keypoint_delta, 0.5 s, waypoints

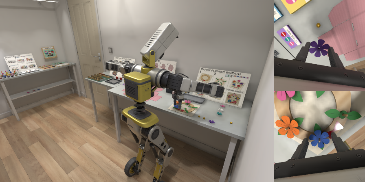R 321 640 1098, 0 100 0, 26 0 -96, 66. L -128 589 1634, 0 100 0, 16 0 -99, 52. Base. Camera 672, -2 40 91, 100 4 0

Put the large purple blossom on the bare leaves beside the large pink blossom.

R500430500 L507439465498500509501500490 B500500500
